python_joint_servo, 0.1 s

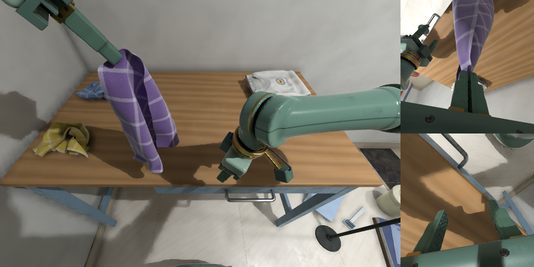R joints 97 35 -92 131 105 -95 67, 386 -73 898, 11 17 -98, -84 54 0, 60. L joints 108 45 -52 115 149 -122 59, 436 138 1171, 23 -41 -88, 87 50 0, 2. Torso joints 255. Base. Head 0 50. Camera 179 0 1284, 64 0 -77, 0 -100 0
right.servo_j([1.696, 0.617, -1.613, 2.283, 1.838, -1.659, 1.178])
right.gripper.move(0.060)
left.servo_j([1.893, 0.778, -0.915, 2.009, 2.599, -2.129, 1.034])
left.gripper.move(0.002)
torso.move(0.255)
base.move(0.000, 0.000, 0.000)
head.move(-0.001, 0.874)

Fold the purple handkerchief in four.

left.gripper.move(0.000)
